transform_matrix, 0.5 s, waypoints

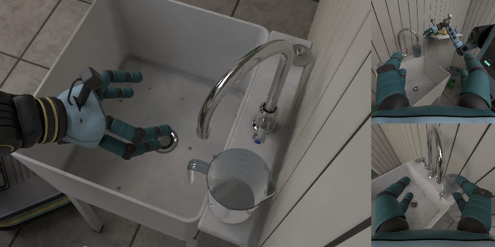R 431 -522 628, 85 3 -53, 5 -100 2, 86, tips 19 -51 131, 19 51 131, -19 51 131, -19 -51 131. L 340 61 683, 2 -100 -7, -100 -3 8, 112, tips 19 66 131, 19 -66 131, -19 -66 131, -19 66 131. Camera 376 -824 1183, 17 41 -89, 92 -40 -1
right matrix: 0.524 0.051 0.850 0.431 0.046 -0.998 0.032 -0.522 0.851 0.022 -0.525 0.628; gripper: 0.086; thumb: 0.019 -0.051 0.131; index: 0.019 0.051 0.131; middle: -0.019 0.051 0.131; ring: -0.019 -0.051 0.131
left matrix: 0.084 -0.996 0.024 0.340 -0.070 -0.030 -0.997 0.061 0.994 0.082 -0.072 0.683; gripper: 0.112; thumb: 0.019 0.066 0.131; index: 0.019 -0.066 0.131; middle: -0.019 -0.066 0.131; ring: -0.019 0.066 0.131

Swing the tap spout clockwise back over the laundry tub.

right matrix: 0.585 -0.060 0.809 0.499 -0.033 -0.998 -0.050 -0.543 0.810 0.002 -0.586 0.548; gripper: 0.063; thumb: 0.019 -0.039 0.131; index: 0.019 0.040 0.131; middle: -0.019 0.040 0.131; ring: -0.019 -0.040 0.131
left matrix: 0.083 -0.996 0.023 0.340 -0.069 -0.029 -0.997 0.061 0.994 0.081 -0.071 0.683
